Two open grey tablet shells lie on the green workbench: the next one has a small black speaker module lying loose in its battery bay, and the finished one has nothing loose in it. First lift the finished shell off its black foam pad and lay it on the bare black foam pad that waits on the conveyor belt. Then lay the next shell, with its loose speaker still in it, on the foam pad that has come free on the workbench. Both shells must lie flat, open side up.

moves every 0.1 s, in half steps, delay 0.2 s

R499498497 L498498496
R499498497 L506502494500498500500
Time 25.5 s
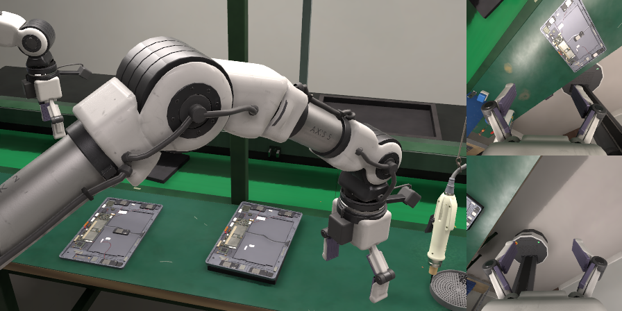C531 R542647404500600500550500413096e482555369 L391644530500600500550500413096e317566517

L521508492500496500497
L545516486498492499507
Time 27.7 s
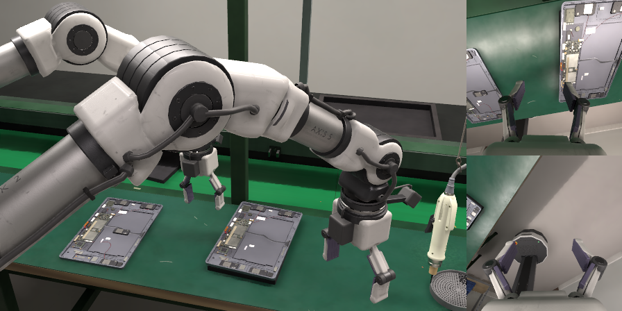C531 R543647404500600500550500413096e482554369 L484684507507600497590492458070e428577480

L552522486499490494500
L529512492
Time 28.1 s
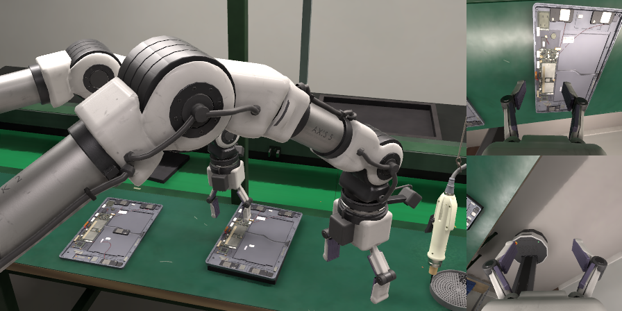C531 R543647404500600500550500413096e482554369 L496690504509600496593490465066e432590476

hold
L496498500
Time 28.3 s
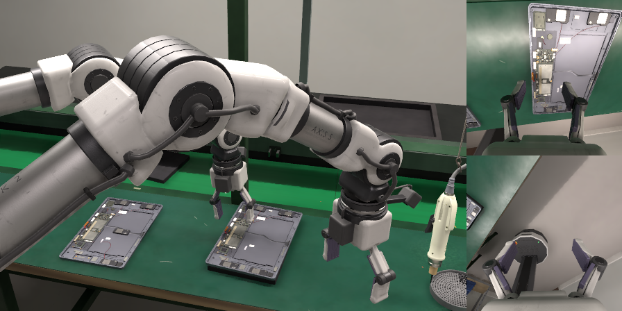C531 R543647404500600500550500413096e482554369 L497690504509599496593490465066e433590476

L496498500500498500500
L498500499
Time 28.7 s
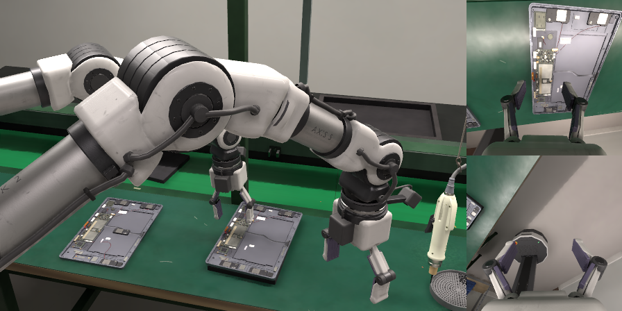C531 R543647404500600500550500413096e482554369 L497690504510599496593490466066e433590476

L496534500
L497538501
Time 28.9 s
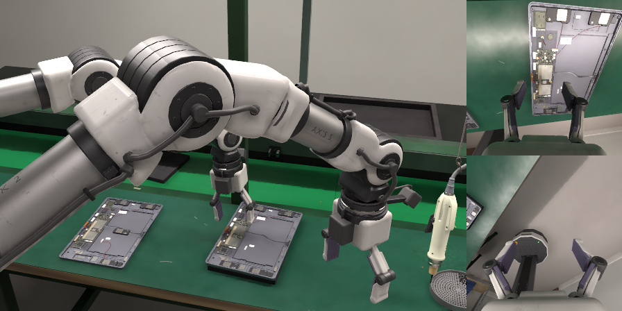C531 R543647404500600500550500413096e482554369 L496692504509599496593490466066e433593477

L497532498
L497524498
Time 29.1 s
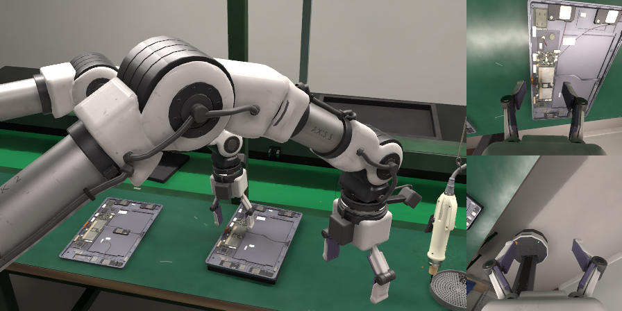C531 R543647404500600500550500413096e482554369 L497697504509600496593490466066e433597477

L497514498
L497508498
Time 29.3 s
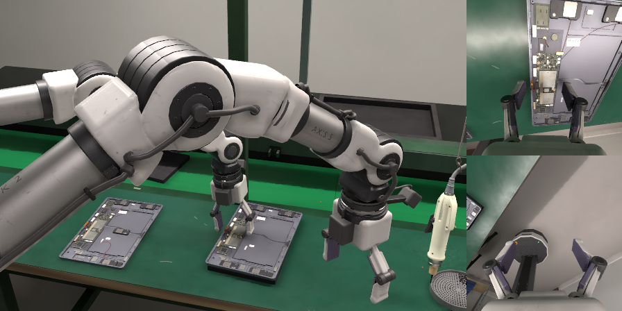C531 R543647404500600500550500413096e482554369 L497699504509599496593490466066e433599477

hold
hold
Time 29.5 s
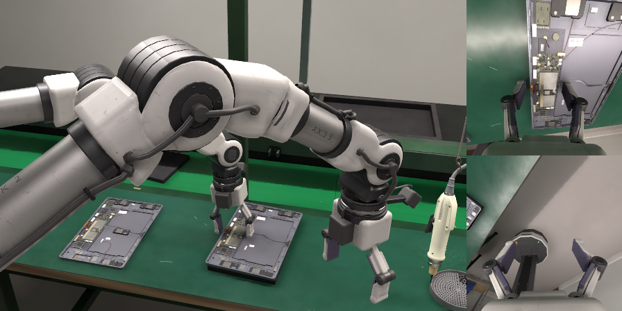C531 R543647404500600500550500413096e482554369 L496701504509599496593490466066e433600477

L496498500500500500460
L496498500500500500460
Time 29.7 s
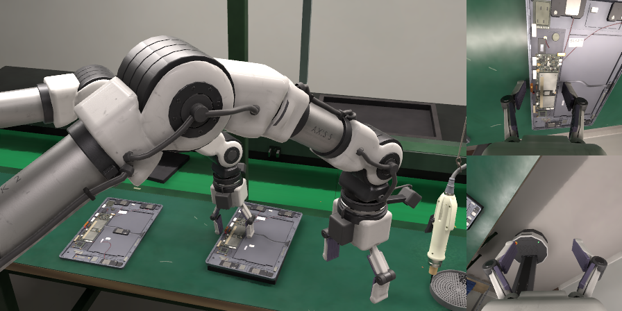C531 R543647404500600500550500413096e482554369 L496701504509599496593490466066e433601477

L498498499500500500460
L497500498500500500460
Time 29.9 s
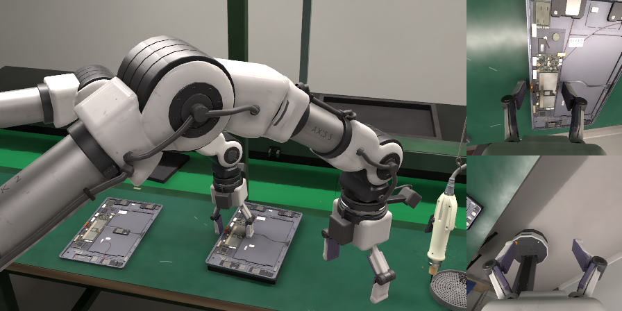C531 R543647404500600500550500413096e482554369 L497701504510599496593490466051e433600477

L497498498500500500490
L497492498500500500490
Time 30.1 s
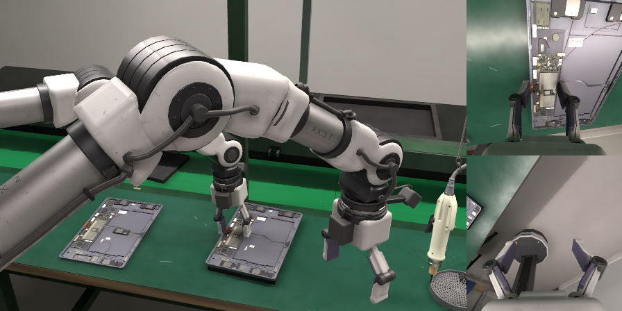C531 R543647404500600500550500413096e482554369 L497701504510599496593490466049e433601477

L497482498500500500490
L497470498
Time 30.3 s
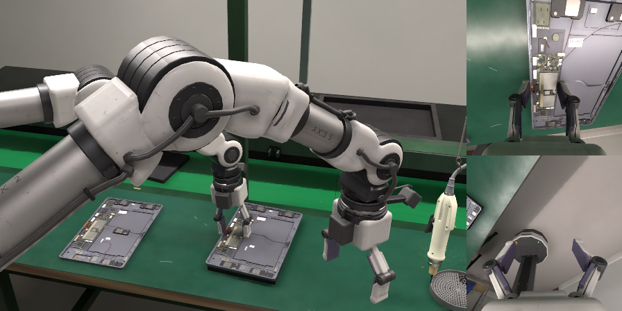C531 R543647404500600500550500413096e482554369 L496701504509599496593490466049e433600477

L497460498
L497458498
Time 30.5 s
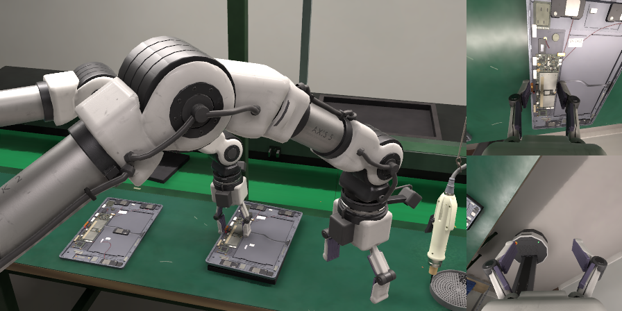C531 R543647404500600500550500413096e482554369 L497698504509599497593490466049e433598477

L497460501
L497476501
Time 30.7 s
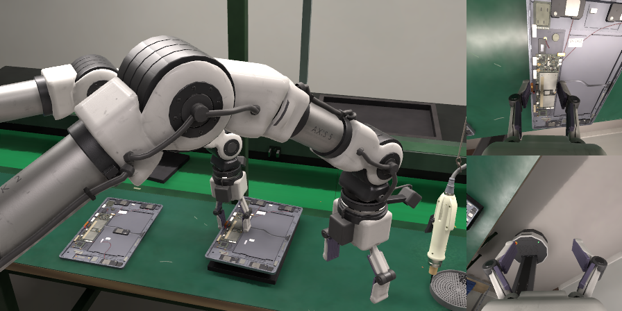C531 R543647404500600500550500413096e482554369 L496694504509599497593490466049e433594477

hold
L497496498
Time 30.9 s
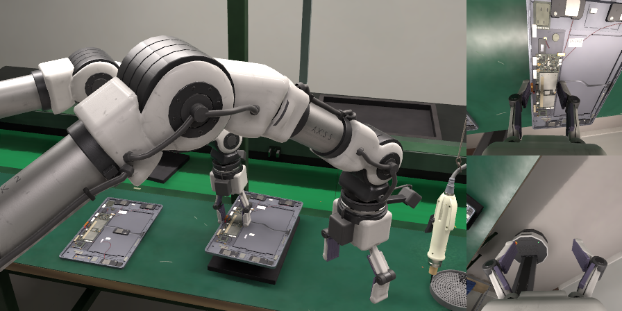C531 R543647404500600500550500413096e482554369 L496691504509600497593490466049e433591477

hold
hold
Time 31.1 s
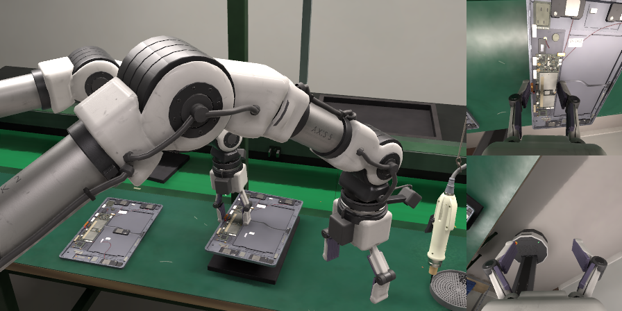C531 R543647404500600500550500413096e482554369 L496691504509600496593490466049e433591477

L488496497
L474496495501496498500
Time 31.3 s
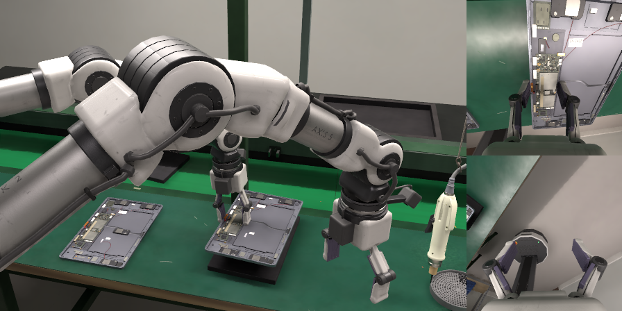C531 R543647404500600500550500413096e482554369 L496691504509600496593490466049e433591476

L453496491499490497500
L431498489498486499500
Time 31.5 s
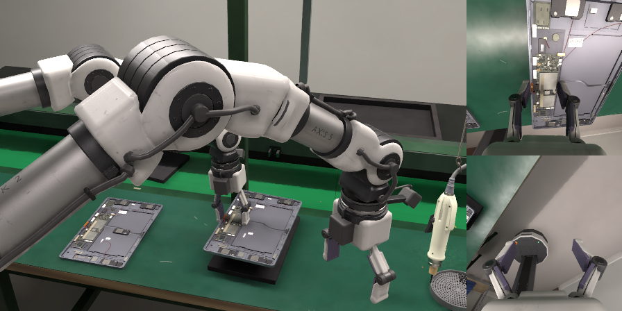C531 R543647404500600500550500413096e482554369 L494691504510599497594490467049e432588477

L410496488499482502500
L399496487499480502500
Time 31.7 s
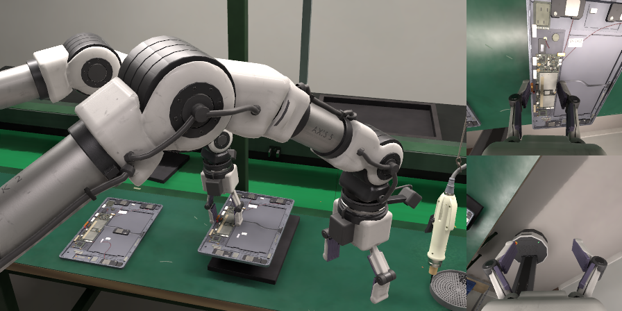C531 R543647404500600500550500413096e482554369 L488691503511599497595489472049e431582477

L394496491499478502500
L392498498499474502500
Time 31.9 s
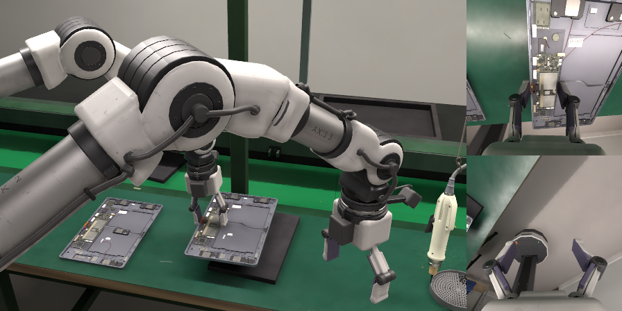C531 R543647404500600500550500413096e482554369 L478691502511599498597489479049e428575478

L397498512499470502500
L402498530499468502500
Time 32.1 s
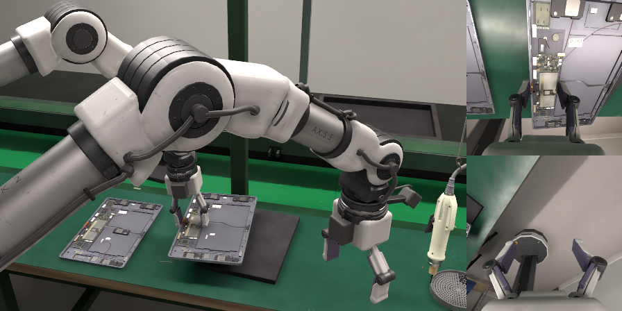C531 R543647404500600500550500413096e482554369 L466691501511599499599489488049e424569481

L414498549499466502500
L427498562499464502500
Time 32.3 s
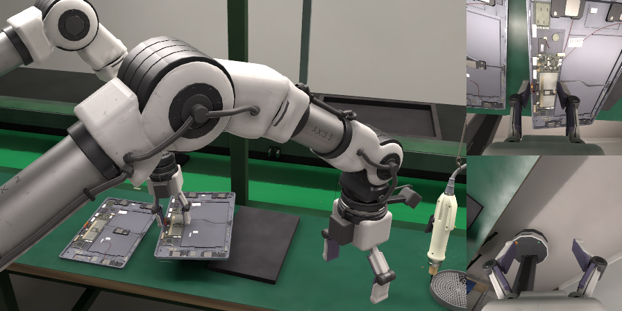C531 R543647404500600500550500413096e482555369 L456691504511599500599489500049e419566487

L440498575502462501500
L449498584502464501500
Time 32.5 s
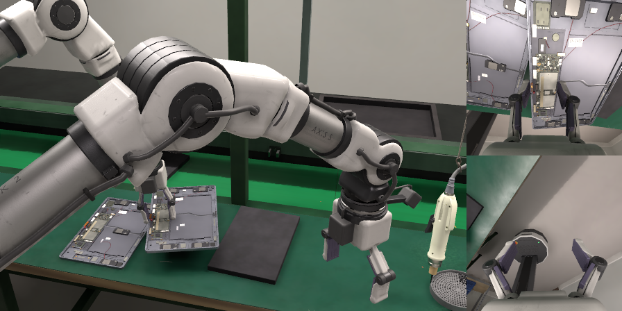C531 R543647404500600500550500413096e482555369 L448691511511599500599489513049e413565494

L455498590502464501500
L458498595503464502500
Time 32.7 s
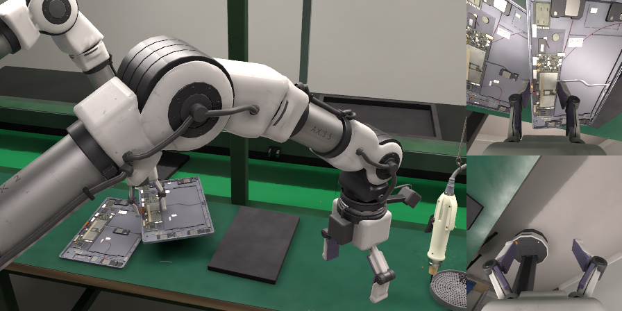C531 R542647404500600500550500413096e482555369 L443691519511599502596489526049e406566501

L464500598503462502500
L465504599502462501500
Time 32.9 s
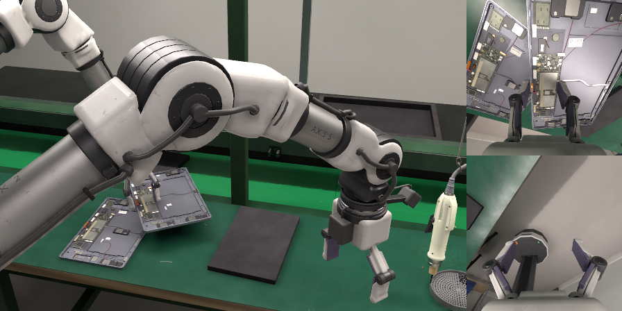C531 R542647404500600500550500413096e482555369 L439691529510599503592489538049e400568507

L465506599502464501500
L466508602504464500500
